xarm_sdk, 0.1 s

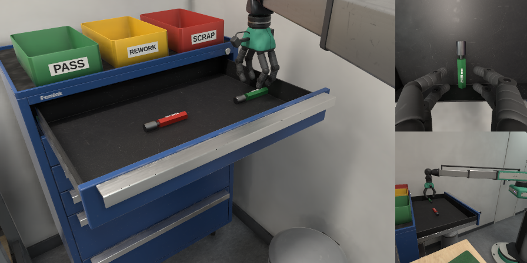R 1010 332 911, 0 -1 -100, 71 70 0, 48, tips 18 -32 146, 18 31 147, -18 31 147, -18 -31 147. Camera 128 335 1265, 84 16 -52, 17 -98 -3
arm.set_servo_cartesian([1010.1, 331.5, 910.7, -180.0, 0.4, 134.8])
arm.set_gripper_position(322)
arm.move_thumb(18.4, -32.3, 146.3)
arm.move_index(18.4, 31.4, 146.8)
arm.move_middle(-18.4, 31.4, 146.8)
arm.move_ring(-18.4, -31.4, 146.8)

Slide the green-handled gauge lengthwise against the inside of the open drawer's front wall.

arm.set_servo_cartesian([1009.9, 331.4, 897.0, -179.9, 0.4, 134.6])
arm.set_gripper_position(323)
arm.move_thumb(18.4, -32.8, 146.6)
arm.move_index(18.4, 31.8, 146.9)
arm.move_middle(-18.4, 31.8, 146.9)
arm.move_ring(-18.4, -31.8, 146.9)
